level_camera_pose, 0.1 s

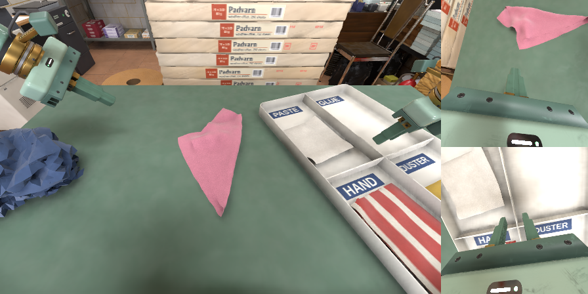R 402 306 310, -9 97 24, 94 0 35, 33. L -253 227 349, 57 77 28, 0 34 -94, 0. Base. Head 0 48. Camera 1206, 0 74 67, 100 0 0
R601576327491597524594500535033 L437557337557577528500534406000 B500500500 E500500

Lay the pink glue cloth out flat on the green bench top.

R601581327491597524594500535028
